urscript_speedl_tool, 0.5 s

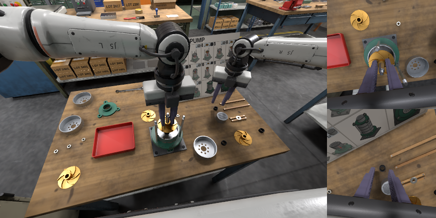R 265 438 412, 0 100 0, 94 0 -35, 36. L 14 363 247, 0 100 0, 98 0 20, 21. Base. Head -7 50. Camera 496, 0 77 64, 100 0 0

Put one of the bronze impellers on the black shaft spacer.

speedl(in_tool([0.000, 0.000, 0.000, 0.00, 0.00, 0.00]), a=5) # right
rq_move(184) # right
speedl(in_tool([0.001, 0.001, 0.072, 0.00, 0.00, 0.00]), a=5) # left
rq_move(216) # left
set_base([0.000, 0.000, 0.000])
set_head([0.00, 0.00])
